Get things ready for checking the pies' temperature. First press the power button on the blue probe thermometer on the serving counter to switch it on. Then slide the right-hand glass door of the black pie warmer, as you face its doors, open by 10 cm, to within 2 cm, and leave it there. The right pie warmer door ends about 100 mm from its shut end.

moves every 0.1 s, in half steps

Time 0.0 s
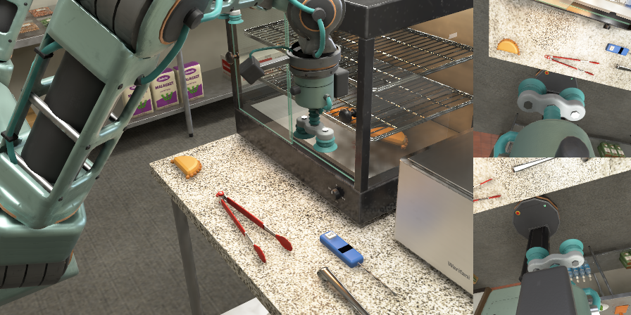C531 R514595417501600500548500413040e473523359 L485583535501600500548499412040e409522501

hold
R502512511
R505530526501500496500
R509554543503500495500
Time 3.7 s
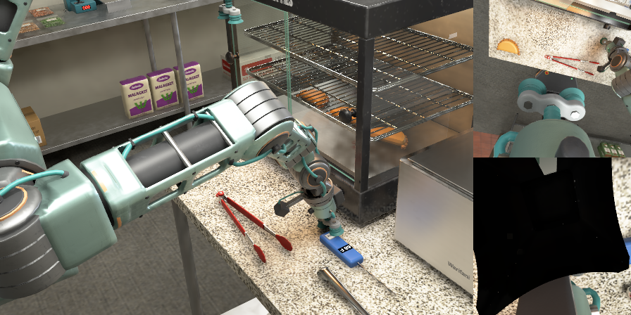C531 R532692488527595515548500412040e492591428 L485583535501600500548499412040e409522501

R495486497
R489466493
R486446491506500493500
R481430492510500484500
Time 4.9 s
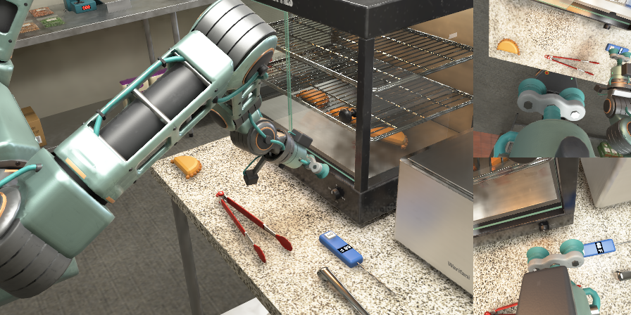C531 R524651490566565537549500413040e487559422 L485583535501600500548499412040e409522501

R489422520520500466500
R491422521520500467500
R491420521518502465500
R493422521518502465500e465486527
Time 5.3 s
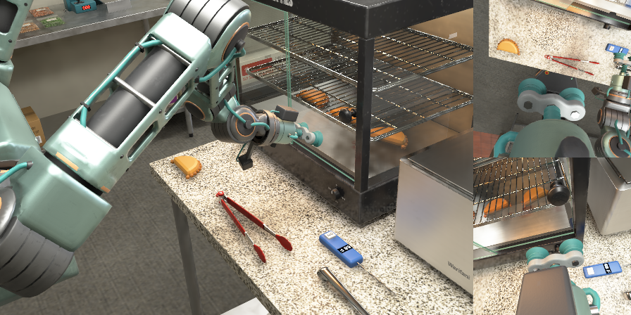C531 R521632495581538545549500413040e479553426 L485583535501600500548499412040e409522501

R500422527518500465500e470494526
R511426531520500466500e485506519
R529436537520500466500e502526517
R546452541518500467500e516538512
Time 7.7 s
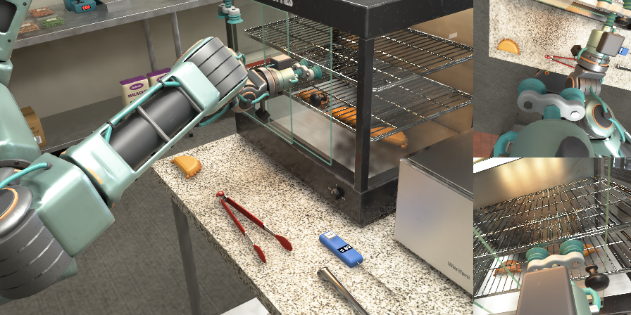C531 R528615533588500548548499412000e477578441 L484583535501600500548499412040e409522501

hold
hold
R502502500502498500530
R500502500e508502492
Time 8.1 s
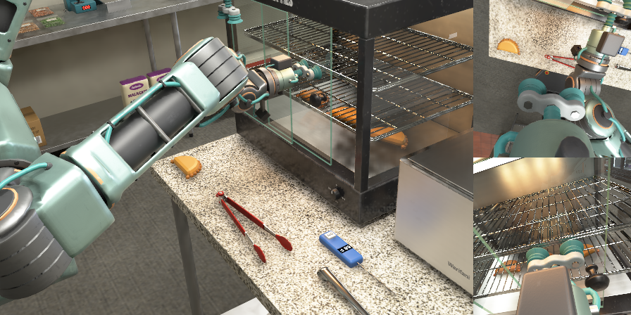C531 R528615533588500548548499412000e477578441 L485583535501600500548499412040e409522501

R491502496e513502487
R478502487e518500484
R457500474e520498482
R434500463500500500500
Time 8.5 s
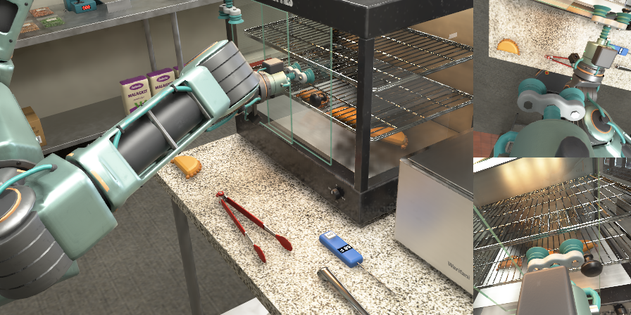C531 R521615529587500549549500413040e481578438 L485583535501600500548499412040e409522501

R421498458
R417498457e529556482
R432500464e531580482
R455500474e524584485
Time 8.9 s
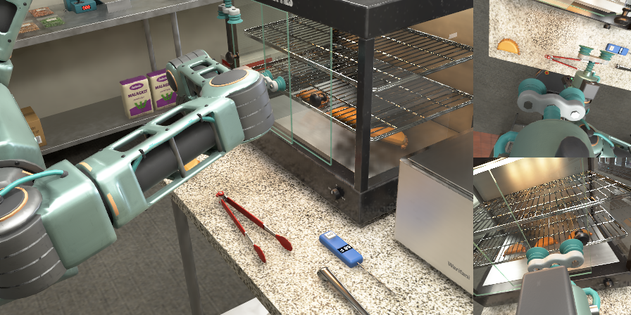C531 R506615521587501549549500413040e487588434 L485583535501600500548499412040e409522501

R479498485
hold
hold
hold
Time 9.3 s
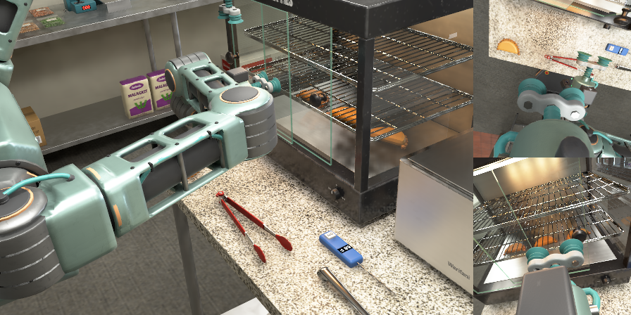C531 R504615520587500549549500413040e488594433 L485583535501600500548499412040e409522501

hold
hold
hold
hold
R498500500
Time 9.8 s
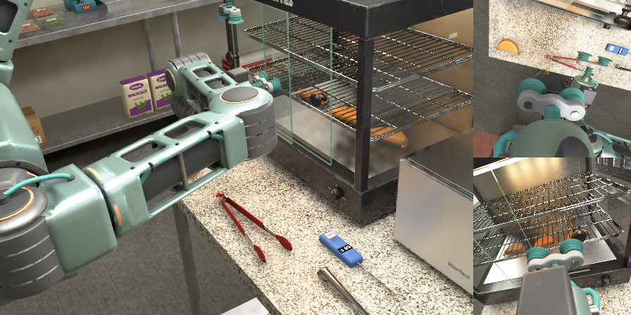C531 R504615520587500549549500413040e488594433 L485583535501600500548499412040e409522501

hold
hold
hold
hold
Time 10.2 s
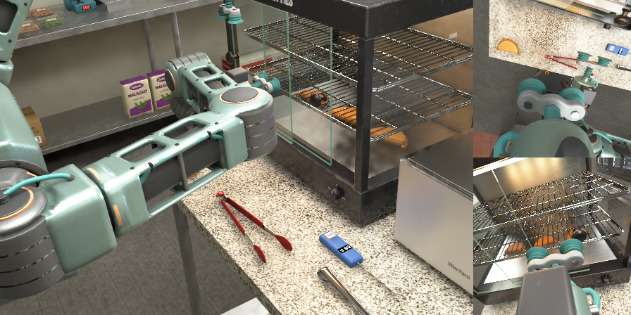C531 R504615520587500549549499413040e488594433 L485583535501600500548499412040e409522501

R500500500
hold
hold
hold
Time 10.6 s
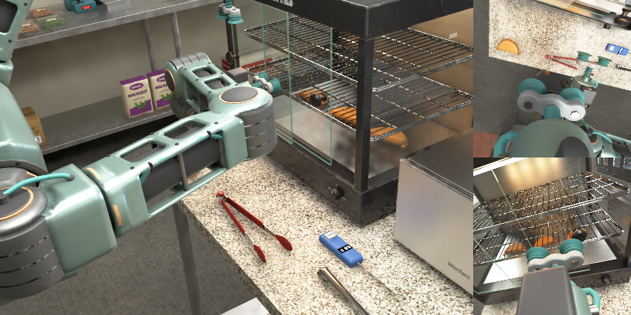C531 R504615520587500549549499413040e488594433 L485583535501600500548499412040e409522501

done
